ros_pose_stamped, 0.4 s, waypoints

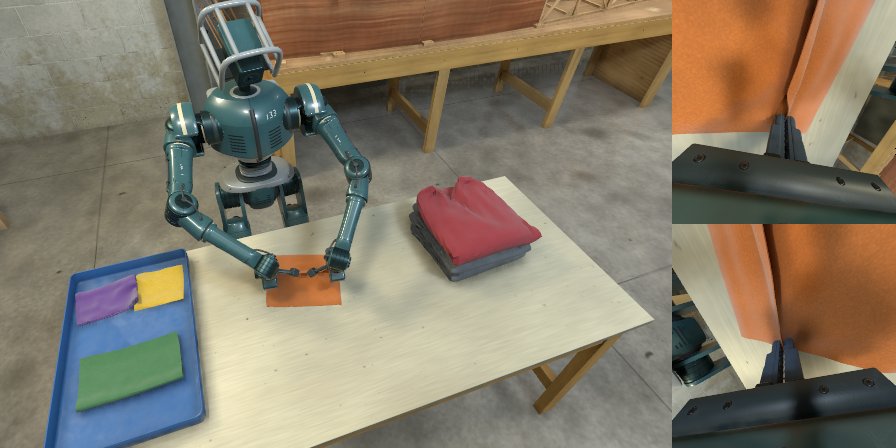R 419 -59 823, -52 8 -85, 84 -12 -53, 4. L 461 155 824, -53 8 -85, -84 12 53, 2. Base. Camera 1325 -137 1938, -67 24 -70, 33 94 0
right_pose: {position: {x: 0.4190, y: -0.0593, z: 0.8232}, orientation: {x: -0.727, y: -0.629, z: 0.180, w: 0.208}}
right_gripper: {position: 0.0044}
left_pose: {position: {x: 0.4607, y: 0.1551, z: 0.8235}, orientation: {x: 0.630, y: -0.726, z: -0.211, w: 0.181}}
left_gripper: {position: 0.0025}
base: {forward: 0.0000, left: 0.0000, turn_left: 0.000}

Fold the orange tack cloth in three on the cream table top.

right_pose: {position: {x: 0.4151, y: -0.0592, z: 0.8266}, orientation: {x: -0.728, y: -0.629, z: 0.178, w: 0.207}}
right_gripper: {position: 0.0260}
left_pose: {position: {x: 0.4555, y: 0.1553, z: 0.8279}, orientation: {x: 0.630, y: -0.726, z: -0.211, w: 0.180}}
left_gripper: {position: 0.0255}
